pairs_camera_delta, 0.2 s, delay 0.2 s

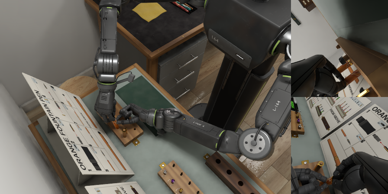R -120 69 942, 10 54 84, -27 82 -50, 5, tips 13 30 104, 20 48 105, 5 48 105, -8 34 52, -17 32 48. L -102 89 978, -91 41 -12, 41 75 -53, 0, tips 13 -34 104, 14 -46 105, 6 -37 55, -8 -35 50, -18 -34 45. Base. Camera 917, 0 -58 -81

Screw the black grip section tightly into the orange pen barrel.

R: position x=+0 y=+1 z=-1 rotation rx=+4.9 ry=+31.6 rz=+46.6 grip=-5 thumb thumb_x=+1 thumb_y=+10 thumb_z=-4 index index_x=-2 index_y=-6 index_z=-3 middle middle_x=+0 middle_y=-6 middle_z=-3 ring ring_x=+0 ring_y=+0 ring_z=-3 little little_x=+0 little_y=+1 little_z=-3 | L: position x=-3 y=+3 z=-2 rotation rx=-0.1 ry=-0.2 rz=-0.2 thumb thumb_x=+1 thumb_y=-3 thumb_z=-1 index index_x=+1 index_y=+6 index_z=-2 middle middle_x=+0 middle_y=+0 middle_z=+0 ring ring_x=-1 ring_y=+0 ring_z=-1 little little_x=+0 little_y=-1 little_z=+0
